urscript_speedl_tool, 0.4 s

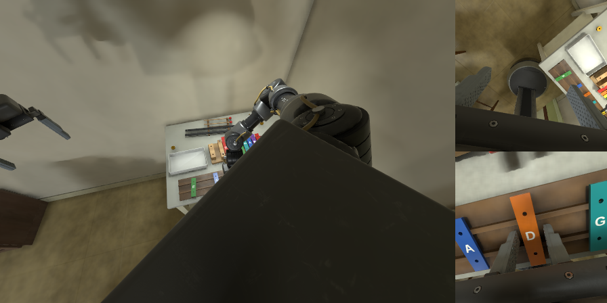R 31 786 344, 0 100 0, 97 0 24, 36. L -473 314 209, 0 100 0, 66 0 75, 110. Base. Head -49 57. Camera 817, 0 84 54, 100 0 0

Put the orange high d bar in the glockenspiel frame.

speedl(in_tool([0.001, 0.000, 0.012, 0.00, 0.00, 0.00]), a=5) # right
rq_move(171) # right
speedl(in_tool([0.000, 0.000, 0.000, 0.00, 0.00, 0.00]), a=5) # left
rq_move(0) # left
set_base([0.000, 0.000, 0.000])
set_head([0.00, 0.00])
